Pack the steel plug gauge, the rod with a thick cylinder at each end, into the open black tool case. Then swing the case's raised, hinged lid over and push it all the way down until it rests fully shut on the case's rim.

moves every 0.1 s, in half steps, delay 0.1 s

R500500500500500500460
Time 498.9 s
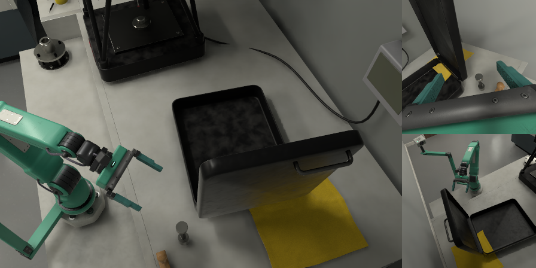C556 R462721352584541465460503408110

R499496502510504498460
R496490505526512494460
R496494505553524488460
R500508500575538480476
R508538494590548475500
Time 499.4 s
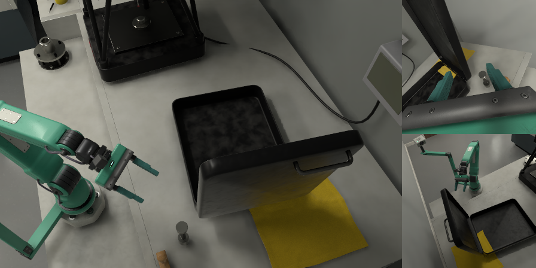C556 R462721353583545466451528417059

R517568486599558471500
R524596478601562468500
R529614472602566467500
R529620472601570466500
R528620474599570464500
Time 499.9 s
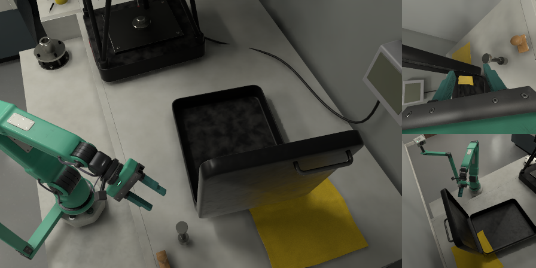C556 R467740349578553466440578485059

R524610476599572464500
R517596480598574463500
R513580485597574464500
R506562490595574466500
R502544494594576468500
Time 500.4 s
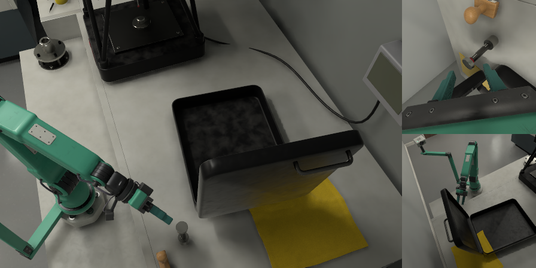C556 R471759345573559466474570566059

R497524500596576469500
R497512503591576471500
R504504501578566474500
R510504501561552481500
R508504499536532489500
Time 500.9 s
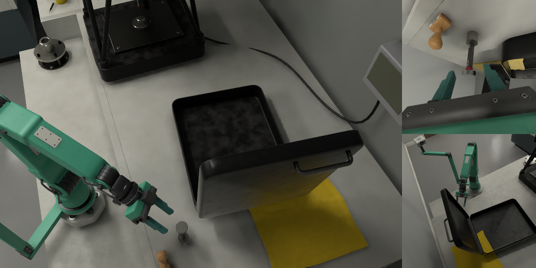C556 R471763345568566469526518595059

R506502500
hold
hold
hold
R510516495
R520534489
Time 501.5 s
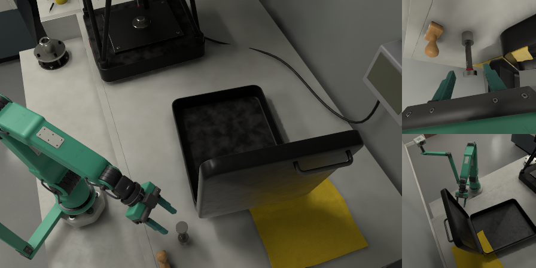C556 R472763345568567469533511594059

R531550482
R537554479
R538550480
R537544482500500500482
R531536485
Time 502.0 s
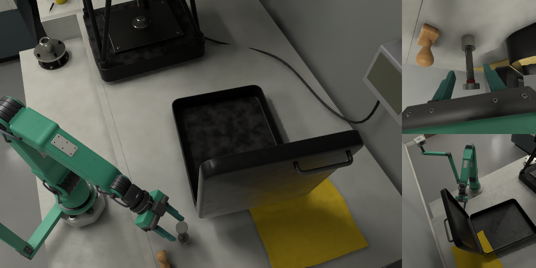C556 R479774341567567469533511594059

R526528488
hold
R508508497
hold
R500500500500500500460
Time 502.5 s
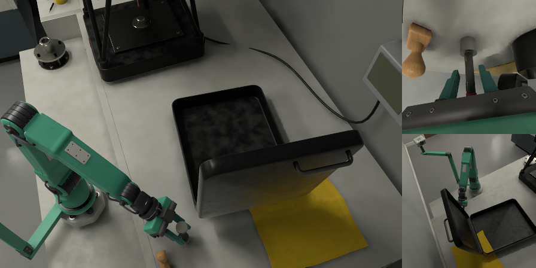C556 R483777339567567469533511594041

R500500500
hold
hold
R500498500
R500482500
R502464501
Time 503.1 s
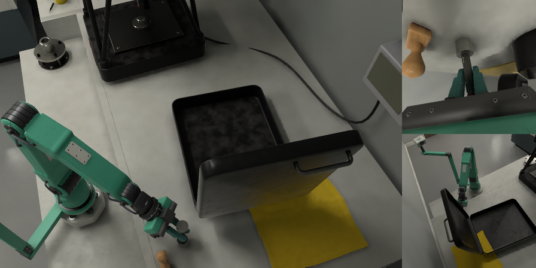C556 R483777339567567469533511594017

R503436503
R503420505
R506408511501498498500
R511406515500496500500
R514414520498494499500
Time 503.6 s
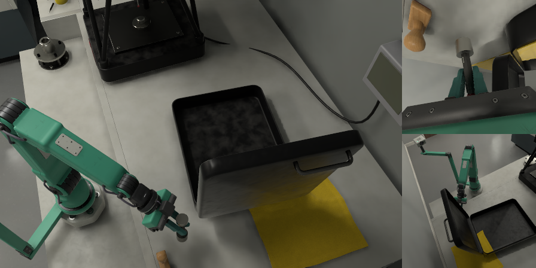C556 R484762341568567470532510594017

R516428524498492499500
R511452520
hold
hold
hold
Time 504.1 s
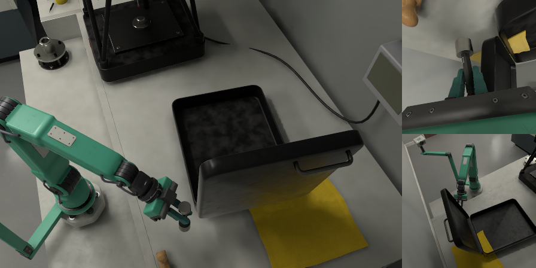C556 R486752344569567472528510595017

hold
R489488525488480511500
R477480551473458522500
R468480589454426535500
R468490617440402538500
R483504639430382538500
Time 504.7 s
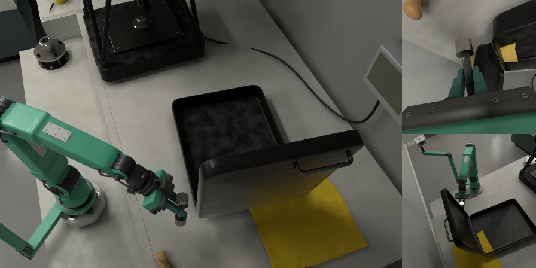C556 R482750353566572478500529596017

R505514647427374530500
R536524645431378519500
R563530636435386508500
R587534623440398499500
R603538607444410491500
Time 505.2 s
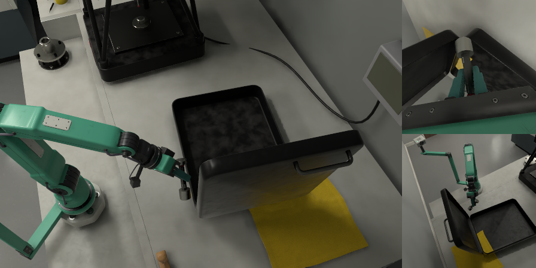C556 R487754381565576497431561538017

R615538594446418486500
R620540585446424483500
R623540577443424483500
R623542575438424483500
R620544575428416485500
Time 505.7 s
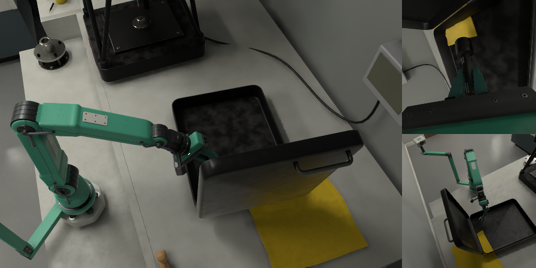C556 R510762400571570508435569469017

R615550575420410486500
R600554573414406489500
R583560569414406492500
R561568564417408495500
R544578559423412497500
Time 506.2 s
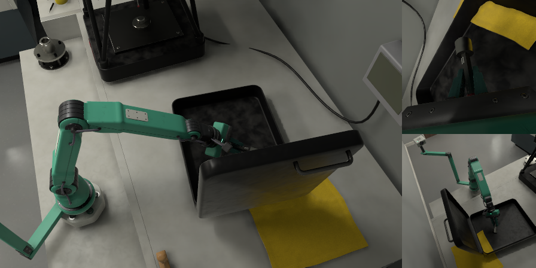C556 R531773416569571514482535408017

R527578545440430499500
R515570529459452499500
R505554515477472499500
R502538507
R500524503
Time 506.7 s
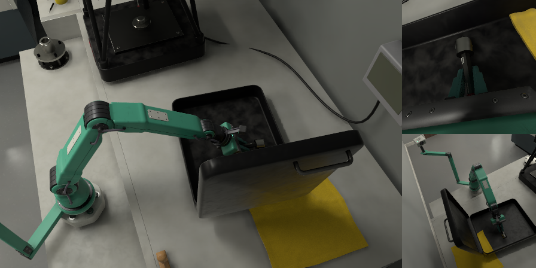C556 R536788424564575515522501403017

R500512500499498502529
R500504500
R500500500500500500500
hold
hold
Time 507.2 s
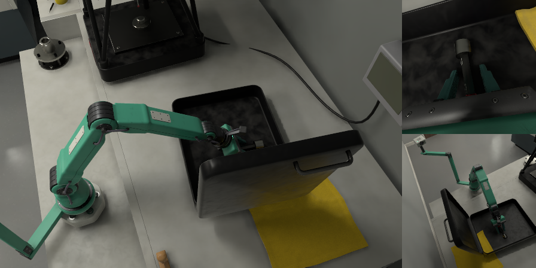C556 R536790424564575515524500403046

hold
R495484496
R489462491
R482434482500502497500
R472412471501504496521
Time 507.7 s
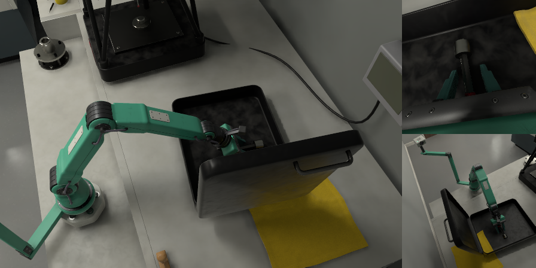C556 R535786423564575515523500403046

R463396455504508493500
R456388441505512491500
R449386430506516490500
R445388423506518490500
R440392419509522489500
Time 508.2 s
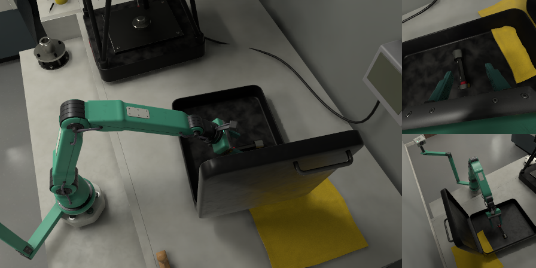C556 R527764412570571512516502401067

R436394418511524491500
R433396418511526491500
R430396419512526492500
R429396420511526494500
R429396420512526495500
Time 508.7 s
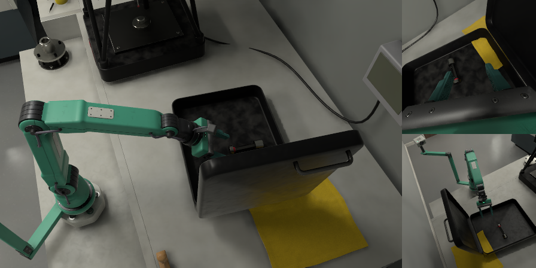C556 R513742395576565505499509400067

R430394421511528494500
R433392421511528494500
R437390420508526494500
R440390417507526495500
R447388415504526495500
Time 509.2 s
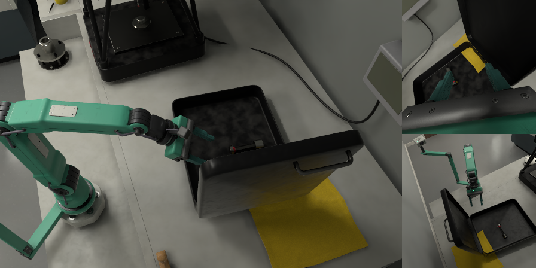C556 R499720379579562495480517403067

R451386413502524494500
R459384409498524493500
R466386405494522492500
R476390403491522492500
R484396402490520494500
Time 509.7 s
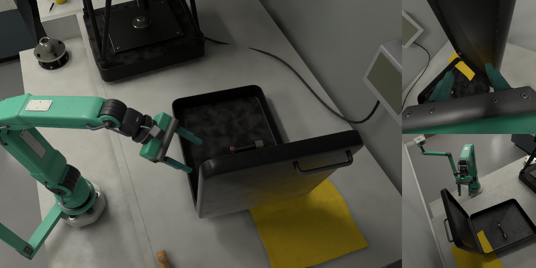C556 R491695361579558481465519408067

R496414410490516494500
R506434423490512494500
R508462448
R504482471496504499500
hold
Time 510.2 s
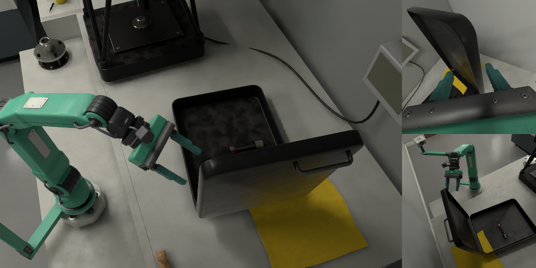C556 R491681345579553470457514411067

hold
hold
hold
R517510493
R532522488
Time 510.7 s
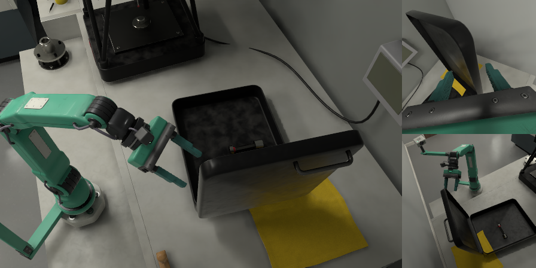C556 R491680344579553470457514411067

R544530485
R546532490498498499500
R543524508494490500500
R534512532490484502500
R515500556485478505500
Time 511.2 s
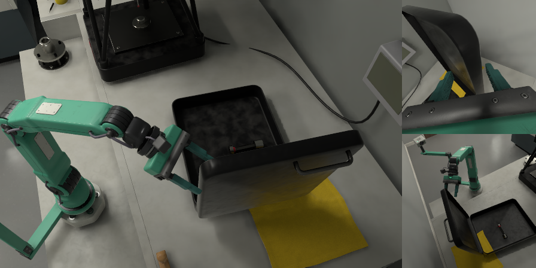C556 R500686344580553471460511409068

R501496575482472506488
R487496592478466507500
R478498608475460508500
R472504621469454508500
R467508630464448508495
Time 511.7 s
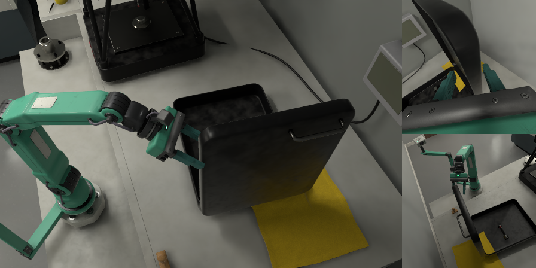C556 R497685362583553483483494402056

R466516634459442507500
R465524636457440507500
R469532637456438505500
R476540635455436503500
R482546635455436501500
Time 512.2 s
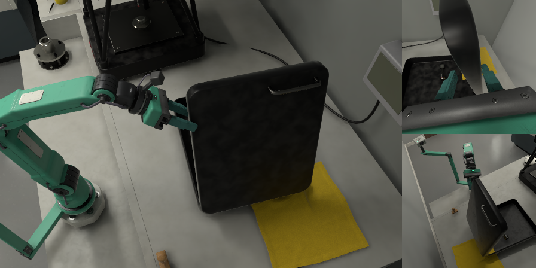C556 R490690390584554503526464410051

R487554631456436502507
R490562628460440500500
R492570625463444500508
R492578620469448499500
R491584614473452498507
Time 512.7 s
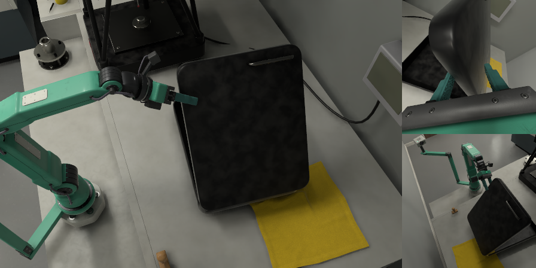C556 R487704416579557522558442443063

R491590608476456498500
R490594600477460496504
R491600593480462496500
R492606586480464496505
R492612580483468496500
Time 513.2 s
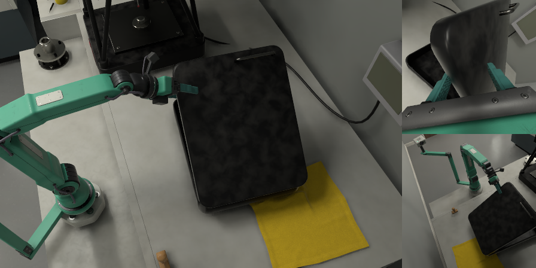C556 R485724436572560535569433473080

R490614573483470496500
R488618563483472496500
R487616555483472496500
R486610544483476496500
R488600535485480495500
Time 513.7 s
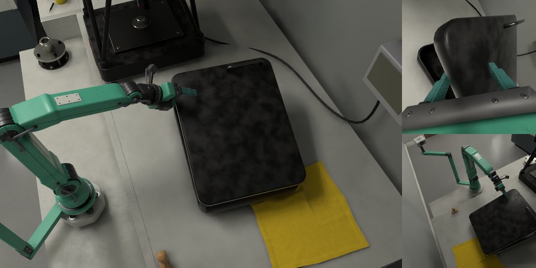C556 R482748449566562541570428497080

R490584523487484497500
R493572518490486497500
R492558512491488498500
R492546509493490496500
R489532506494492498500
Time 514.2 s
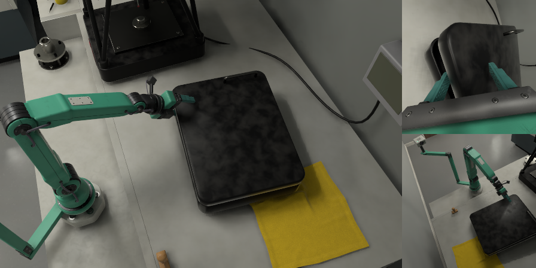C556 R481764452564564543567426509080

R486518504496494499500
R486512501
R486508501498496499500
R487510500
R486512501497496500500
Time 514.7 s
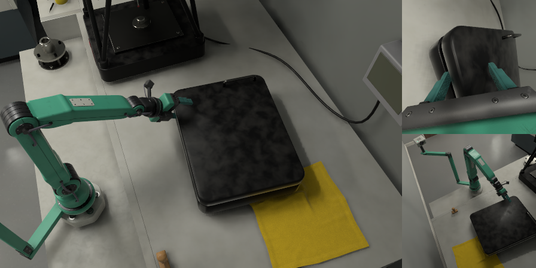C556 R479766453564563544565425513079

R486516501
R490510502
R492508501499498502500
R490508499497498500500
R493512499
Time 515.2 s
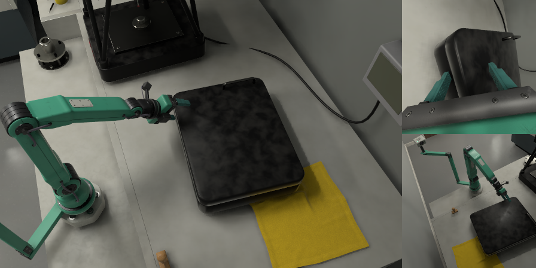C556 R476769453563564544565426516080

R496520499
R497524500500500500500
R500526500
R500522500
R500520500
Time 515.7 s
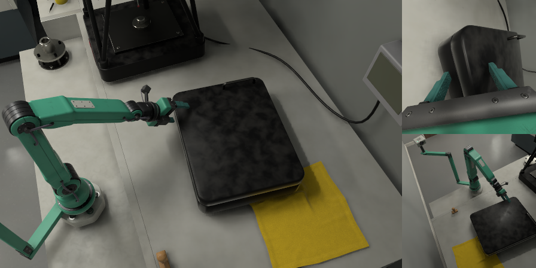C556 R476773453563564544565426516080

R500514500
hold
hold
hold
R493484499499500502530
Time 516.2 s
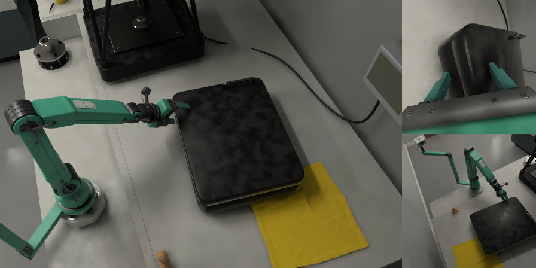C556 R476774453564563544564425516080

R489458498
R483420498499498502500
R481394497
R483376498499498502500
R486370498
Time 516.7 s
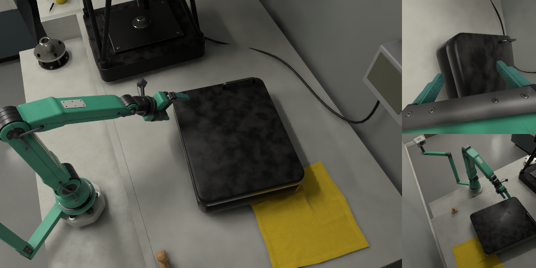C556 R473755452562564545565426517110

R490368499499500504500
R493370499
R496384499497500503500
R498404499497500503500
R498438499
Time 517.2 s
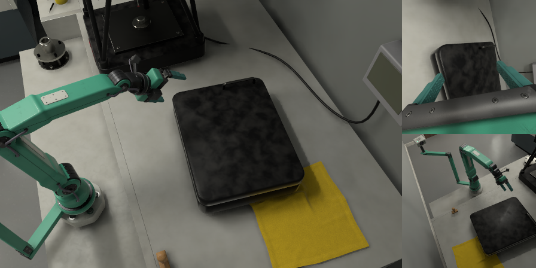C556 R472732452561566544566427518110

R500468500
hold
hold
hold
hold
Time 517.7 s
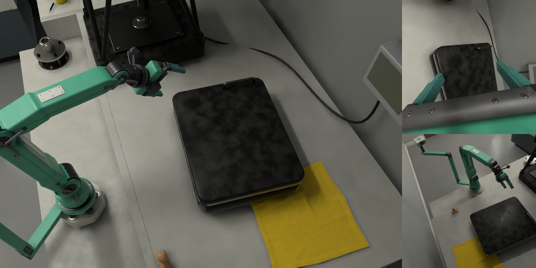C556 R472728452560567544567428518110

hold
hold
hold
hold
hold
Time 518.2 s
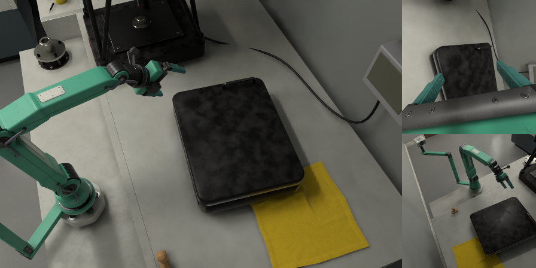C556 R472728452560567544567428518110

done
